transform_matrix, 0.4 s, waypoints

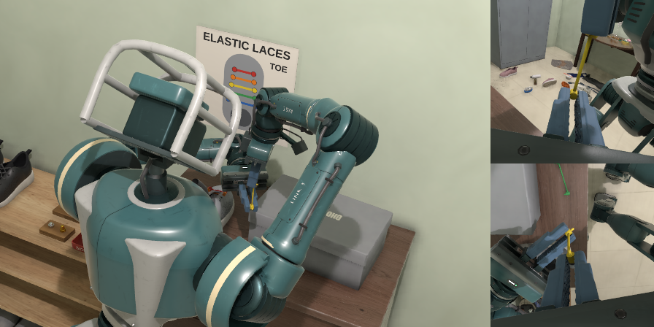R 362 58 273, -7 13 -99, -87 -50 0, 8. L 371 65 191, -57 -81 -16, -82 58 0, 8. Base. Camera -577 -747 1113, 63 56 -54, 69 -72 7
right matrix: 0.496 -0.865 -0.069 0.362 -0.856 -0.501 0.127 0.058 -0.144 -0.004 -0.990 0.273; gripper: 0.008
left matrix: -0.091 -0.817 -0.570 0.371 -0.134 0.577 -0.806 0.065 0.987 0.004 -0.162 0.191; gripper: 0.008
base: 0.000 0.000 0.000

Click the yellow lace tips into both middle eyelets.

right matrix: 0.502 -0.862 -0.070 0.362 -0.853 -0.507 0.124 0.061 -0.143 -0.002 -0.990 0.273; gripper: 0.006
left matrix: -0.093 -0.814 -0.574 0.371 -0.131 0.581 -0.803 0.068 0.987 0.001 -0.160 0.192; gripper: 0.007
base: -0.028 0.049 0.180
